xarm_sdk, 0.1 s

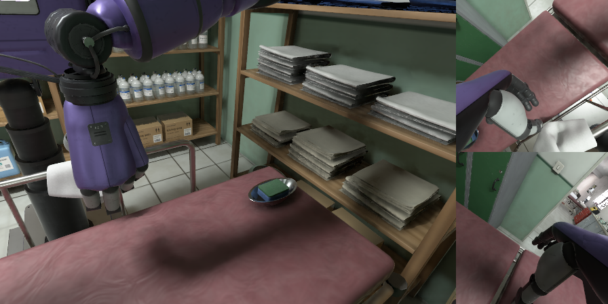R 653 -194 1035, 0 0 -100, 100 0 0, 168, tips 26 -19 216, 37 182 218, 7 183 219, -22 184 213, -49 181 180. L 522 154 879, -60 1 -80, -80 1 60, 40, tips 26 -49 218, 41 -115 219, 11 -115 219, -17 -70 115, -37 -68 104. Camera 1095 139 1273, -71 48 -51, 53 84 5
right.set_servo_cartesian([652.8, -193.9, 1034.7, 180.0, 0.0, 89.9])
right.set_gripper_position(850)
right.move_thumb(26.2, -18.5, 216.2)
right.move_index(36.9, 182.4, 218.3)
right.move_middle(7.0, 183.1, 219.3)
right.move_ring(-21.9, 183.8, 212.8)
right.move_little(-49.1, 180.7, 180.0)
left.set_servo_cartesian([521.6, 154.0, 878.7, 142.8, 0.1, -90.7])
left.set_gripper_position(204)
left.move_thumb(25.8, -48.7, 217.5)
left.move_index(41.4, -115.0, 219.2)
left.move_middle(11.0, -115.3, 219.3)
left.move_ring(-17.4, -69.8, 115.4)
left.move_little(-37.4, -68.1, 104.1)

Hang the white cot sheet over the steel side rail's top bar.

right.set_servo_cartesian([652.9, -193.9, 1034.3, 180.0, 0.0, 89.9])
right.move_middle(6.9, 183.1, 219.3)
left.set_servo_cartesian([544.5, 153.3, 901.2, 142.8, 0.2, -90.7])
left.set_gripper_position(205)
left.move_thumb(26.0, -48.4, 217.6)
left.move_index(41.4, -115.1, 219.2)
left.move_middle(11.0, -115.6, 218.7)
left.move_ring(-17.6, -70.4, 115.0)
left.move_little(-36.9, -68.0, 104.2)
